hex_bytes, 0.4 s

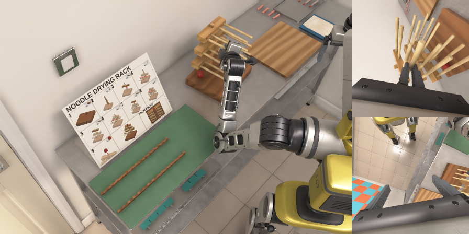R 546 809 829, 0 100 0, -99 0 17, 110. L 212 982 1068, -3 41 91, -31 86 -40, 9. Base. Camera 1253, 0 81 59, 100 0 0

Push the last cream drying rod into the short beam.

8008008008008008000007E37FC822800800800FFD800800800
